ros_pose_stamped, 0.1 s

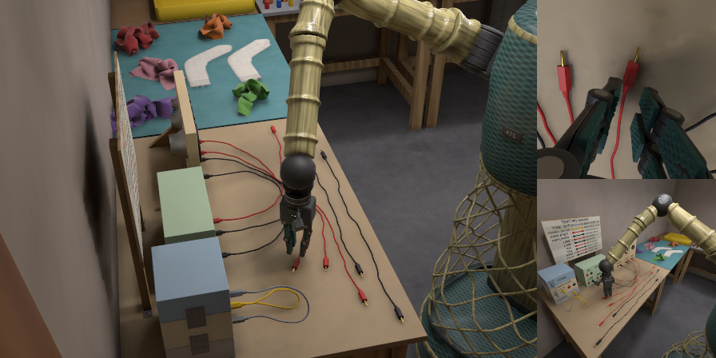R 765 -189 52, 0 0 -100, 58 -82 1, 22. Base. Camera 1555 804 1193, -47 -66 -59, -80 60 -3
pose: {position: {x: 0.7646, y: -0.1893, z: 0.0523}, orientation: {x: 0.953, y: 0.303, z: 0.001, w: 0.003}}
gripper: {position: 0.0220}
base: {forward: 0.0000, left: 0.0000, turn_left: 0.000}

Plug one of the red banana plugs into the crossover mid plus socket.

pose: {position: {x: 0.7638, y: -0.1865, z: 0.0330}, orientation: {x: 0.953, y: 0.303, z: -0.002, w: 0.004}}
base: {forward: 0.0001, left: 0.0000, turn_left: 0.000}
